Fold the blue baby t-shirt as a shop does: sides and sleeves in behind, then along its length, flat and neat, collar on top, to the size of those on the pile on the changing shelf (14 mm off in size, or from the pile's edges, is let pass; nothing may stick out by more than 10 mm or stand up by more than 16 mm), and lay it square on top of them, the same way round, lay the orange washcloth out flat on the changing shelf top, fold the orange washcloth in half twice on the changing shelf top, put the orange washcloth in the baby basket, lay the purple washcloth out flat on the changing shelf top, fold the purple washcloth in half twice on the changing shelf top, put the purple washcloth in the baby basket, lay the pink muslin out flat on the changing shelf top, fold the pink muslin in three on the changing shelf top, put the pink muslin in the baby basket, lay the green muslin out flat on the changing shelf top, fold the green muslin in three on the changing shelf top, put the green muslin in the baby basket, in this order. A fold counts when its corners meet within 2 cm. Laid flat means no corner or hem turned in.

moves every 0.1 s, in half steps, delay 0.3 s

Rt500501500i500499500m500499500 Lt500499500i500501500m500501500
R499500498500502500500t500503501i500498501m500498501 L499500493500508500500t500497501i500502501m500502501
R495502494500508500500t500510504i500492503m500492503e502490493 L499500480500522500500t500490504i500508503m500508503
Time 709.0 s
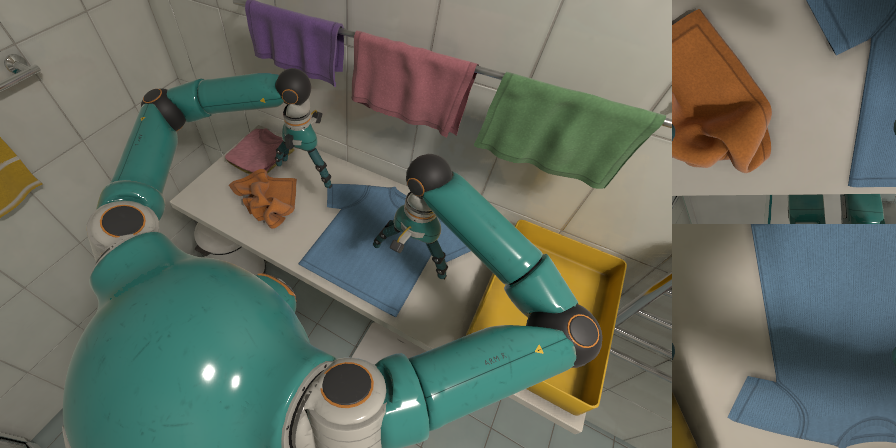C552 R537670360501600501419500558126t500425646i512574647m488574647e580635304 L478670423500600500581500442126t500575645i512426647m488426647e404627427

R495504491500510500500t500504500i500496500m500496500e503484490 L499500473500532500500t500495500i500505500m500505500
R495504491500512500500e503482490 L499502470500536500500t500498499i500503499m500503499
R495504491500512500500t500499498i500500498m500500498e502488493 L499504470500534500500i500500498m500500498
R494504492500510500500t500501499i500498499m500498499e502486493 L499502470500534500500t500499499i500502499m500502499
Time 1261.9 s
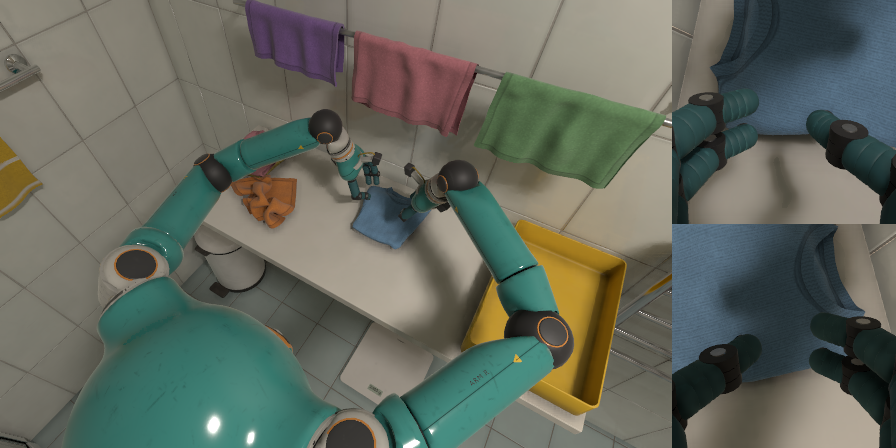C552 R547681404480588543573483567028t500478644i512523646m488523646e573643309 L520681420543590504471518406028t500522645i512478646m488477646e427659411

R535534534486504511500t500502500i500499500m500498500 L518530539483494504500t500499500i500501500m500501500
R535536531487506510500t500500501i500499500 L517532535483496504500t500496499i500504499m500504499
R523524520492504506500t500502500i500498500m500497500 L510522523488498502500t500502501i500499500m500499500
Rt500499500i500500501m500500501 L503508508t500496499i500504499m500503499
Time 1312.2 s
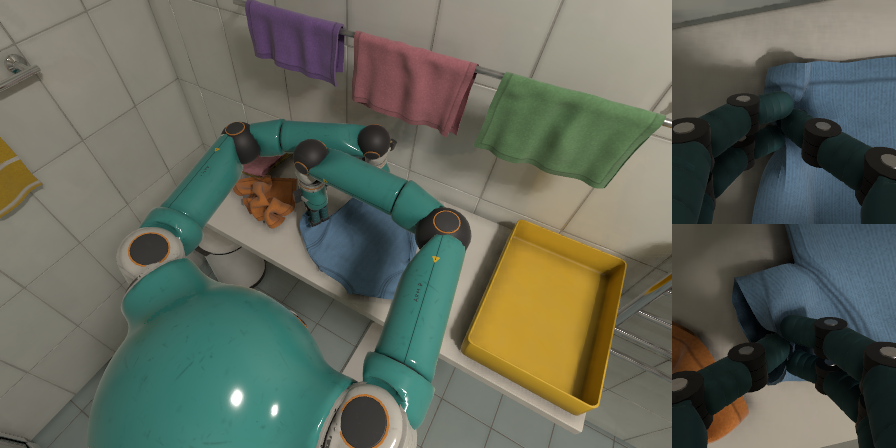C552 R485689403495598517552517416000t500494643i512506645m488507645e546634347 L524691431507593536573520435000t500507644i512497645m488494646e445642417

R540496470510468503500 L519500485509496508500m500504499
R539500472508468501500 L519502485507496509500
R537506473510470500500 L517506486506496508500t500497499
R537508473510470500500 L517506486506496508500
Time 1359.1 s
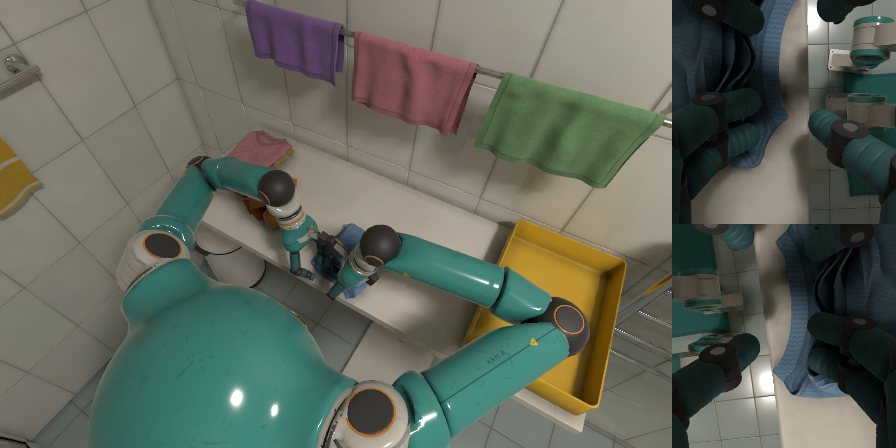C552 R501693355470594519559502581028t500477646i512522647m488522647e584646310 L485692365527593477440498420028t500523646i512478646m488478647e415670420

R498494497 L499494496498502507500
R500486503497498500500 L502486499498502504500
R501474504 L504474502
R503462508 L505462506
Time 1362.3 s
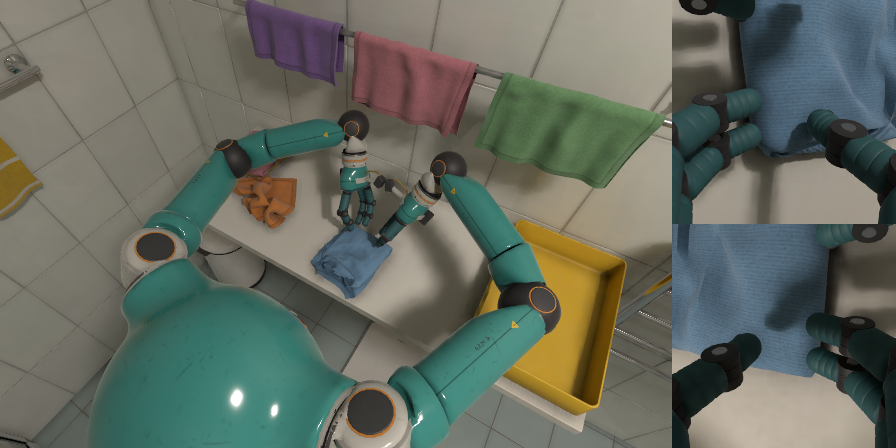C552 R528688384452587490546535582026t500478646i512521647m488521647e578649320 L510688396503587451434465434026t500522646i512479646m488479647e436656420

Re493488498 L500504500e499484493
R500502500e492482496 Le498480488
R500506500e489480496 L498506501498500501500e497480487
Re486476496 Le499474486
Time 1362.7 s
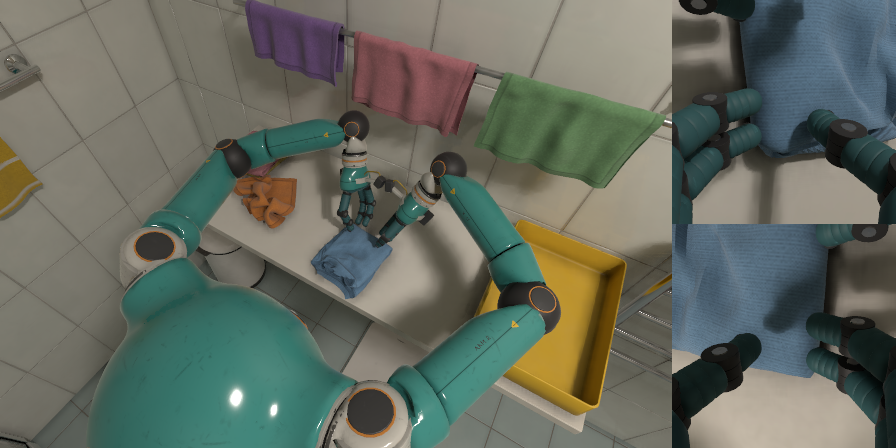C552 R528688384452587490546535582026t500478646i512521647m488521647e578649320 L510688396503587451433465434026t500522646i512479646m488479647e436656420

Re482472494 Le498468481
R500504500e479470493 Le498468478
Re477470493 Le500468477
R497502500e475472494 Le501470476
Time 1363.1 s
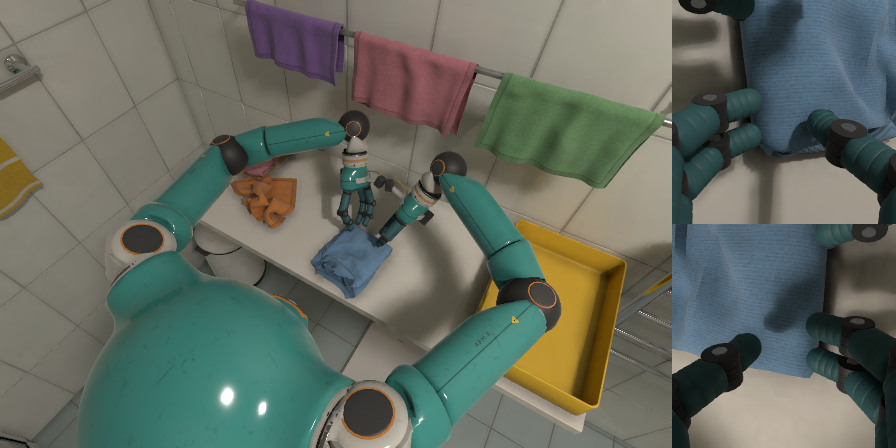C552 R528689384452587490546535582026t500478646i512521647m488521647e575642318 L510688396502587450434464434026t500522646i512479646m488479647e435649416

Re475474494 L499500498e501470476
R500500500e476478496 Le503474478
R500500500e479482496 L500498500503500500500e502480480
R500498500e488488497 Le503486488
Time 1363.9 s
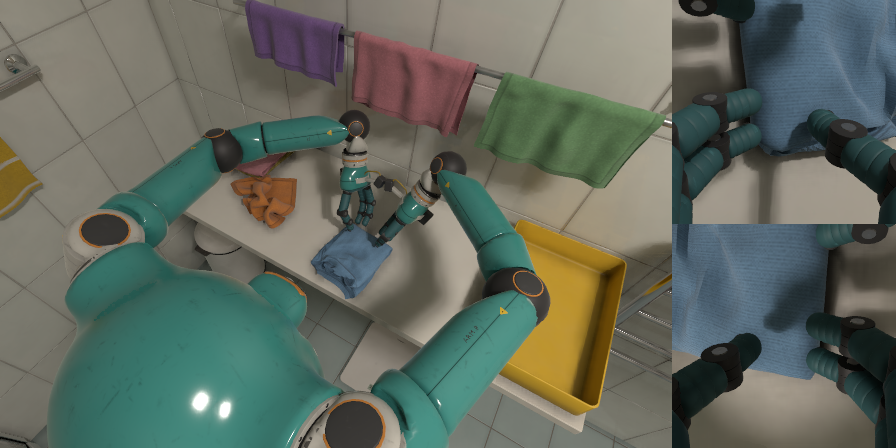C552 R528689384452587489546535582026t500478646i512521647m488521647e566634317 L510689396502587451434465434026t500522646i512479646m488479647e436639408

hold
hold
R503498500 B500501500
R507498499 L504498499 B499502500
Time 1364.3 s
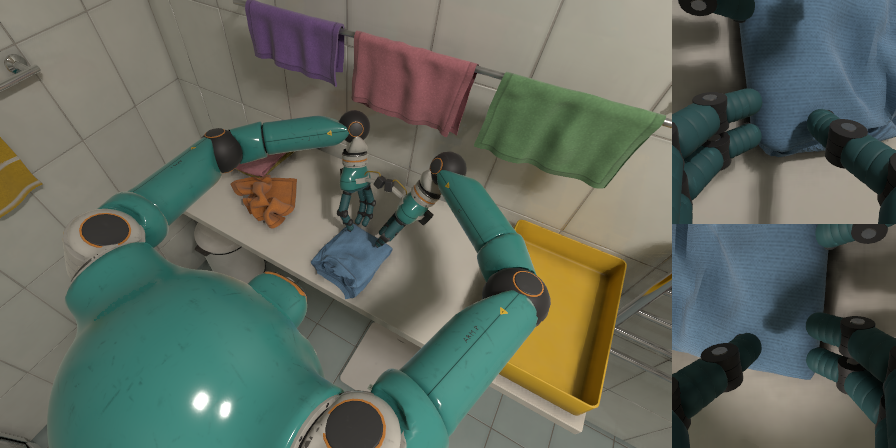C552 R528689384452587489546535582026t500478646i512521647m488521647e567634317 L510688396502587451434465434026t500522646i512479646m488479647e436639408

R509498498 L509498498 B499504500
R510498497 L512498496 B498506500
R515500496 L515500496 B498508500
R518500493 L516500495 B497509500
R519498492 L521498494 B497510500
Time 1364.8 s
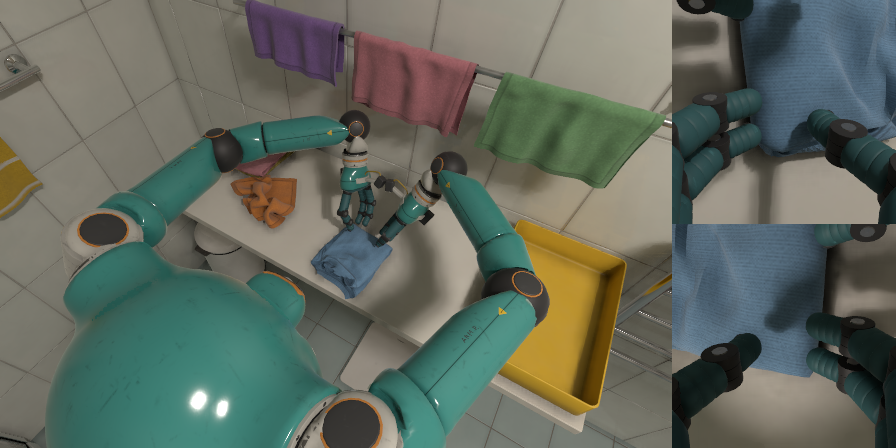C552 R528688384452587490546535582026t500478646i512521647m488521647e566633317 L511688396502587451434465434026t500522646i512479646m488479647e436639408

R522498493 L524498491 B497512500
R527500492 L525498490 B497513500
R528500490 L528500490 B496514500
R528500490 L529500492 B496514500
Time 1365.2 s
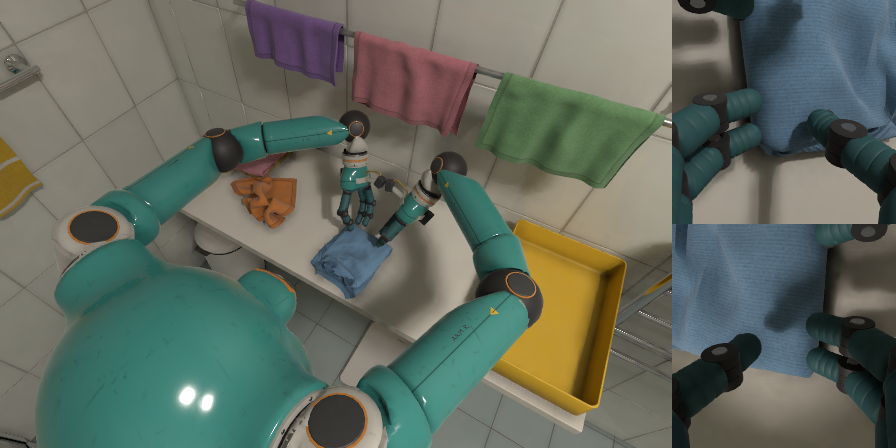C552 R528688384452587490546535582026t500478646i512521647m488521647e563633316 L510688396502587451434465434026t500522646i512479646m488479647e436638408

R530498489 L530498489 B495515500
R531498491 L530498489 B495516500
R531500491 L530500489 B496516500
R530500489 L531500491 B496516500
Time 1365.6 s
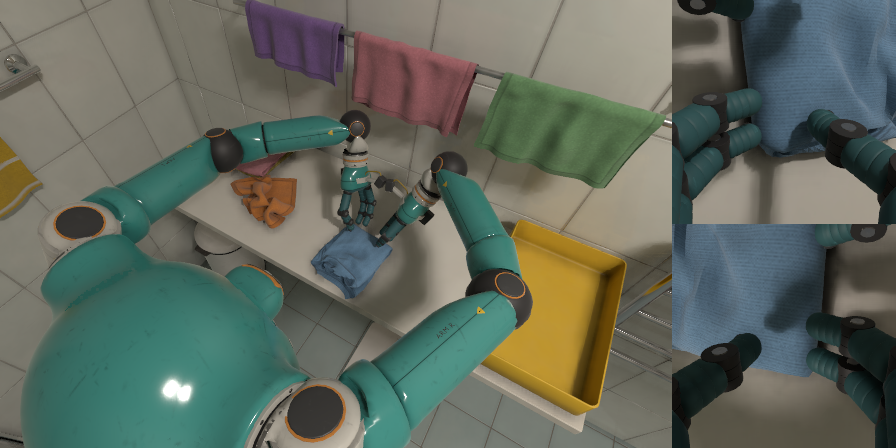C552 R528688384452587489546535582026t500478646i512521647m488521647e559633316 L511688396502587451434465434026t500522646i512479646m488479647e436638407

R533500489 L534500491 B496515500
R533500489 L531500488 B496515500
R528500490 L528500490 B496514500
R524500491 L527500492 B496514500
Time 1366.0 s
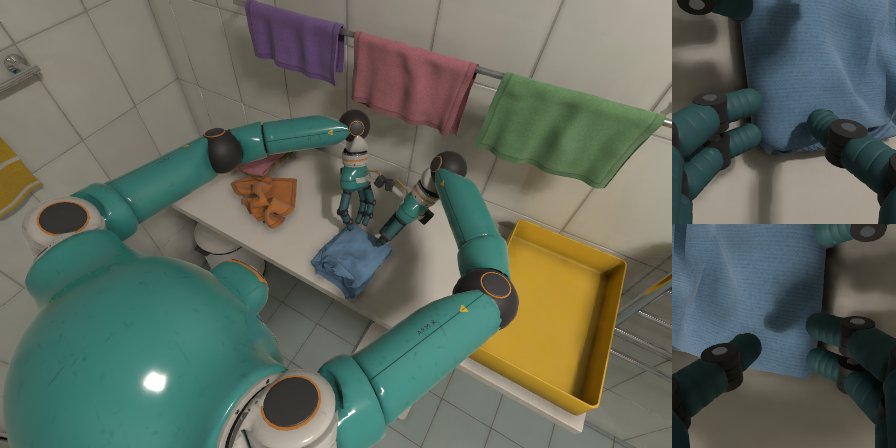C552 R528688384452587489546535582026t500478646i512521647m488521647e554633316 L511688396502587451434465434026t500522646i512479646m488479647e437637405

R524500491 L524500491 B496513500
R524500491 L522498493 B496512500
R522500493 L521498494 B497510500
R518500493 L518500493 B498508500
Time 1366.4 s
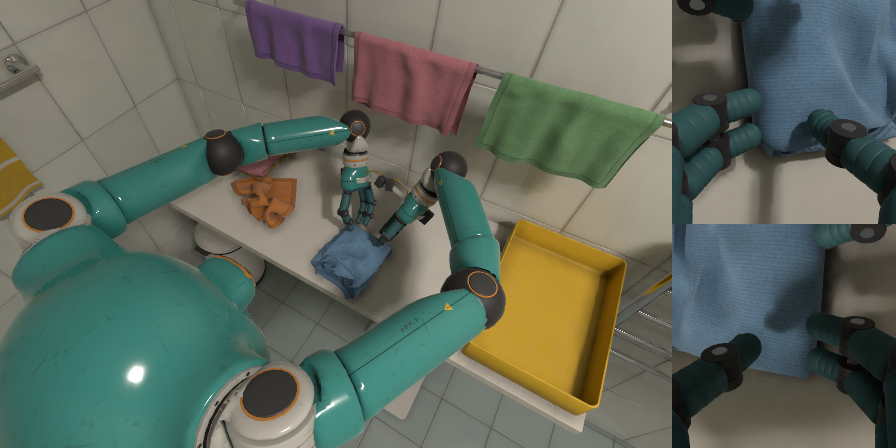C552 R528688384452587489546535582026t500478646i512521647m488521647e549633316 L510688396502587451434465434026t500522646i512479646m488479647e438635402

R515500496 L515500496 B498507500
R510500497 L512500496 B498505500
R506500498 L508500497 B499504500
R503500498
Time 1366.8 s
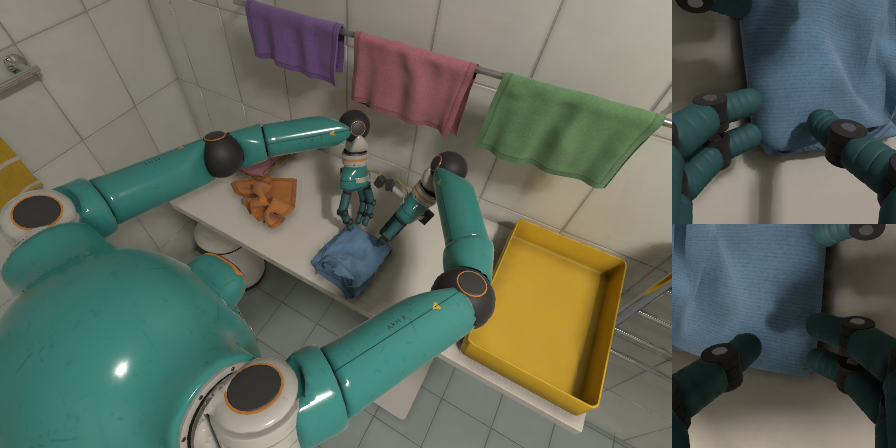C552 R528688384452587489546535582026t500478646i512521647m488521647e546633316 L510688396502587451434465434026t500522646i512479646m488479647e439634399

hold
hold
hold
hold
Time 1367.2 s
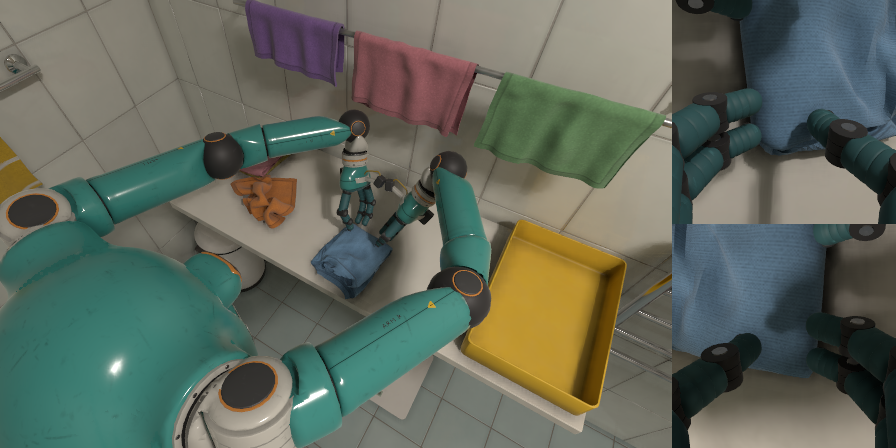C552 R528688384452587489546535581026t500478646i512521647m488521647e545633317 L510688396502587451434465434026t500522646i512479646m488479647e439634398

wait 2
R500502500 L500502500
R501514502 L501514504
R501528504 L502526506
R501528504 L502526503
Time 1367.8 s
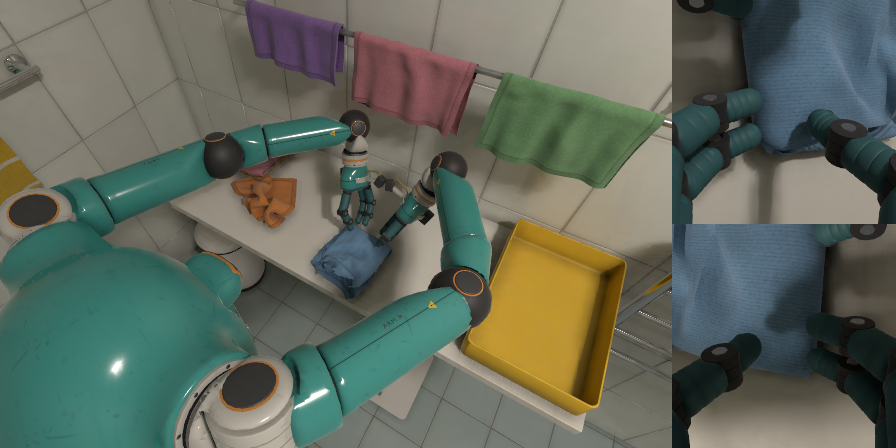C552 R528688384452587489546535582026t500478646i512521647m488521647e545633317 L510688396502587451434465434026t500522646i512479646m488479647e439634398

R501518502 L501518502
R500512500 L500514500
R500510500 L499512498
R499508498 L499508498
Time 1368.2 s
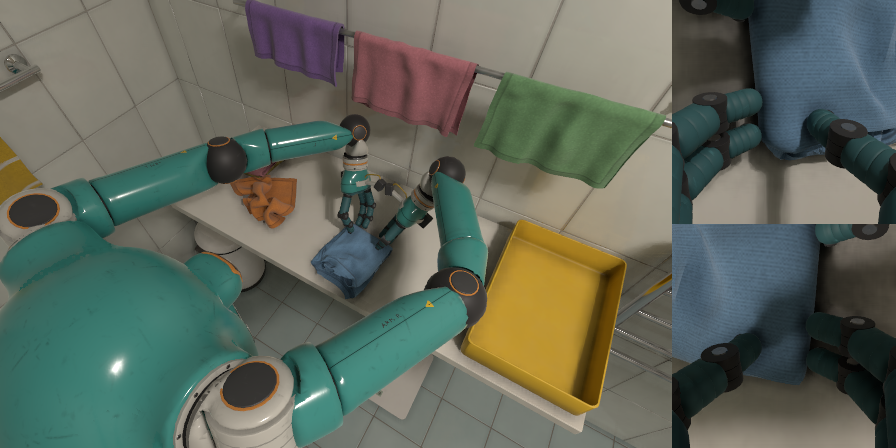C552 R528693384452587489546536581026t500478646i512521647m488521647e544635318 L511692397502587451434465434026t500522646i512479646m488479647e441635396

L499504498
R499502498500502500500
hold
hold
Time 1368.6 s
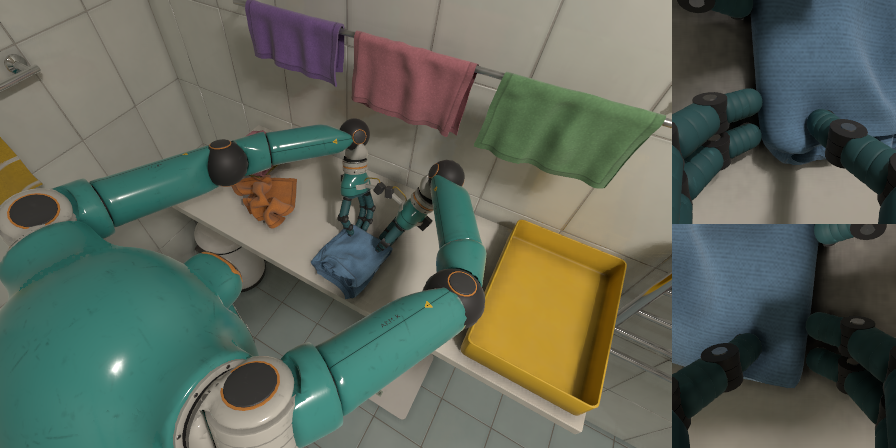C552 R528695384452587489546535582026t500478646i512521647m488521647e544636317 L510695396502587451434465434026t500522646i512479646m488479647e441636395

hold
Lt500498500i500501500m500502500
Rt500505499i500496499m500496499 L500502500t500495498i500503499m500504499
Rt500509497i500493498m500493498 Lt500490497i500507498m500508498
Rt500512496i500491497m500491497 Lt500488496i500509497m500509497
R500502500t500509497i500492498m500492498 Lt500490497i500508498m500508498
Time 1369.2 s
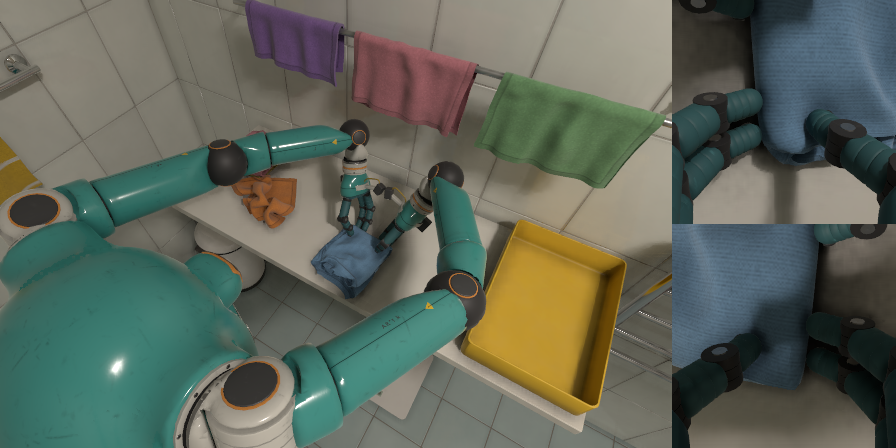C552 R528695384452587490547535581024t500479645i512520646m488520647e544636317 L510695396502587451434465434023t500521645i512480646m488480646e441636395

Rt500506498m500494499 Lt500493498i500506499m500506499
R499502498t500504499i500496499m500495499 L499502498t500495499i500504500
Rt500504499i500496499 Lt500497500
Rt500502500i500498500m500498500 Lt500499500i500502500
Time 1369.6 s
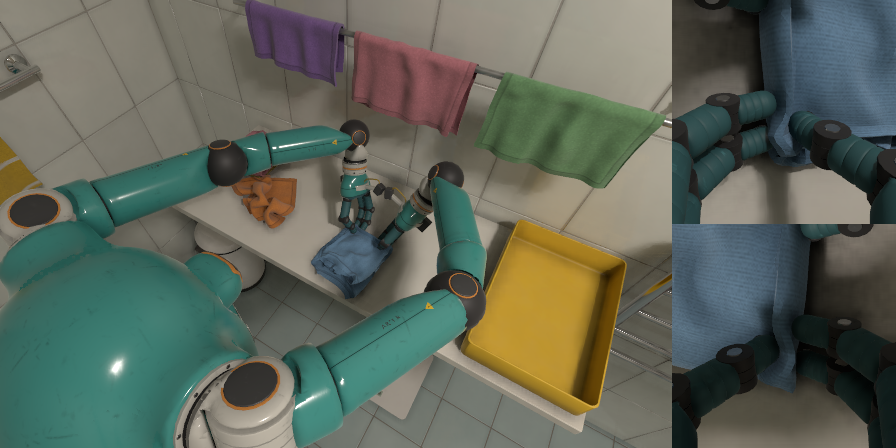C552 R528695384452587490547535581005t500490642i512511644m488512644e544636317 L510695396502587451434465434004t500510642i512489644m488488644e441636395

R502500499t500500501i500500501m500499501 Lt500500501i500500501m500501500
Rt500503500i500497500m500497500
R499502498t500504499m500496499 L500502500
Rt500505499i500496499m500495499 L499502498i500502500m500502500
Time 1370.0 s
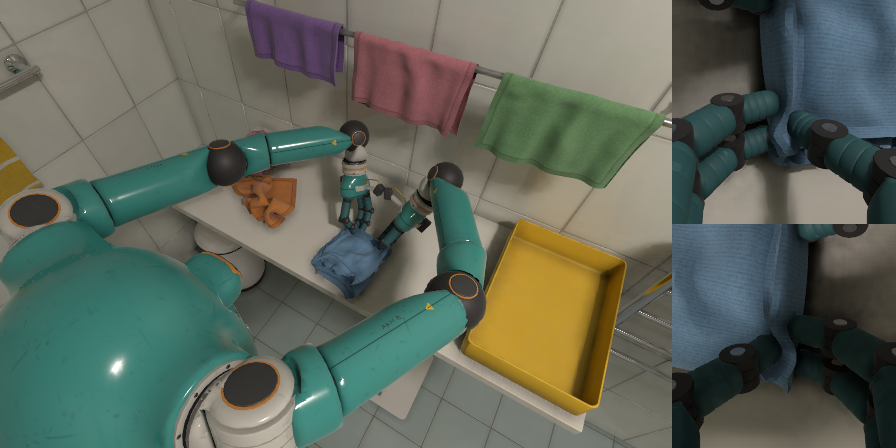C552 R528696384452587490547535581004t500490643i512511645m488511645e544636317 L510695396502587451434465434004t500510643i512489645m488489645e440637396

Ri500496499 Lt500495498i500505498m500505499
Rt500504499
Rt500503499i500497500m500497499 Lt500496499i500503499
Rt500505498i500496499m500495498 Lt500493498i500505499m500507498
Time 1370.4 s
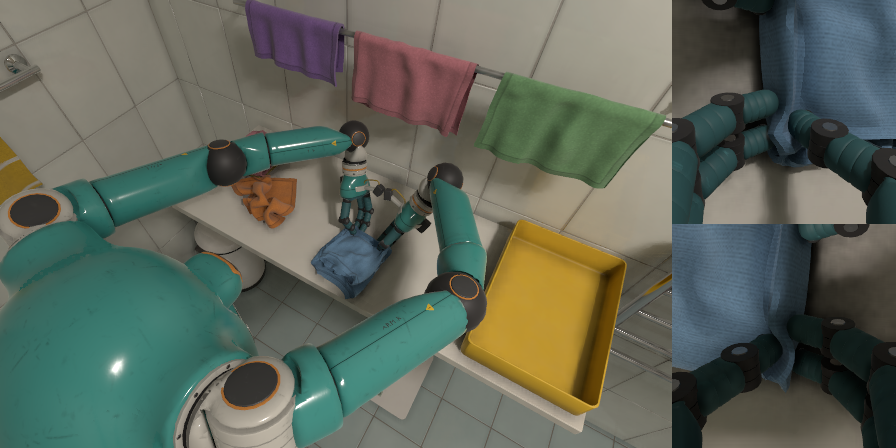C552 R528696384452587490547535581002t500491643i512510645m488510646e544636317 L510696396502587451434465434005t500510644i512489646m488488646e440637396

Lt500490496i500508497m500509497
Rt500509496i500493497m500492497 Lt500489495i500509496m500511496
Rt500512495i500490496m500490496 L500502500t500488494i500510496
R500502500t500512494m500490496
Rm500490496
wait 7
Lm500511496
R500500497
hold
hold
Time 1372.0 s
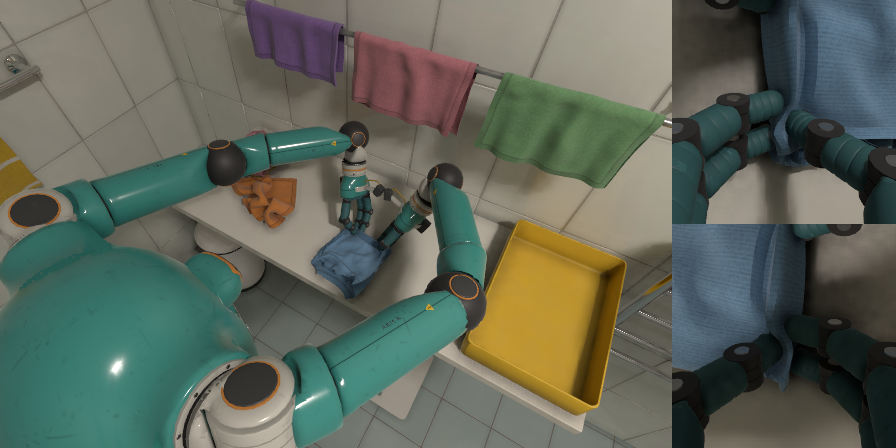C552 R528696384452587490547535581000t500492644i512508645m488509646e544636317 L510696396502587451434465434000t500508644i512492645m488490646e440637396

hold
R500492500502500499500 L499492498
R500484500 L499482498500500497500
R500478500503500498500 L498478501502498496500
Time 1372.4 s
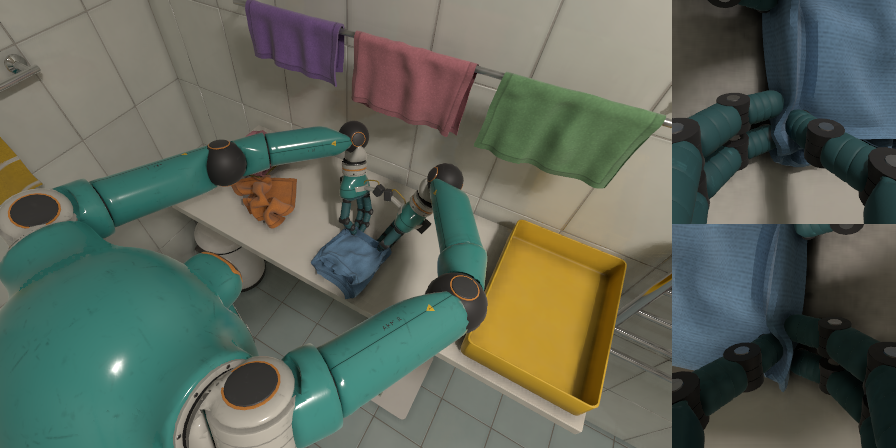C552 R528696383452587490547535581000t500492644i512508645m488509646e545636316 L510696396502587451434465434000t500509644i512492645m488490646e440637396

R499478498 L497478500
R500478497502502499500 L499478498502500499500
R502480499502502499500 L502480499502500499500
R500488500 L500488500
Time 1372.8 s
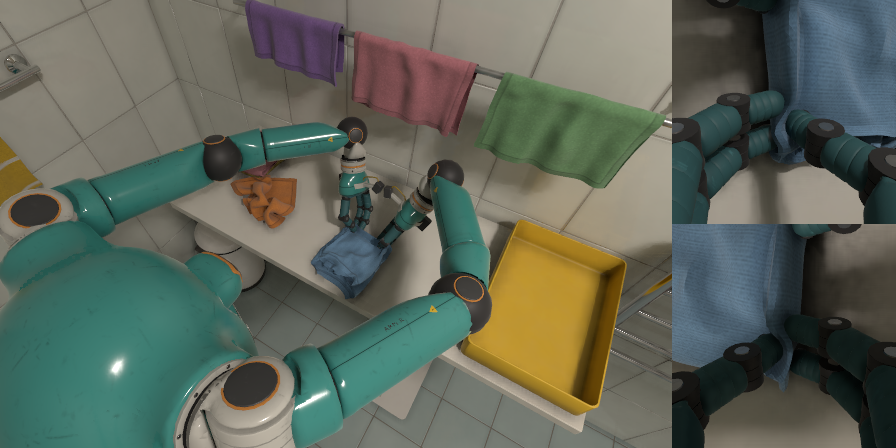C552 R527692383453588491547533582000t500492644i512508645m488509646e546634315 L510692396504588452434467433000t500508644i512492645m488491646e436636400

hold
R500498500 L500500500500500500500
hold
hold
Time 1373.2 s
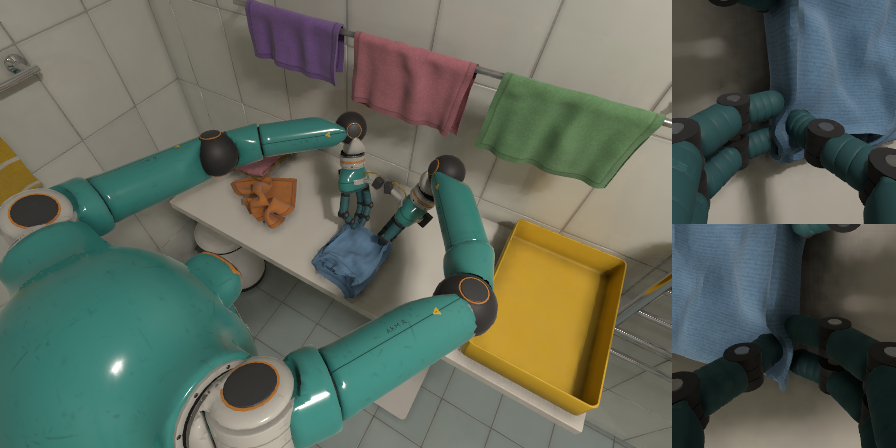C552 R527689383454588492548532582000t500492644i512508645m488509646e547633314 L510689396505588453433468433000t500508644i512492645m488491646e435635401

hold
R499482496505504496500 L498480497506494495500
R497462492509506493500 L497460492513488490500
R495448491513508490500 L493450491516486488500
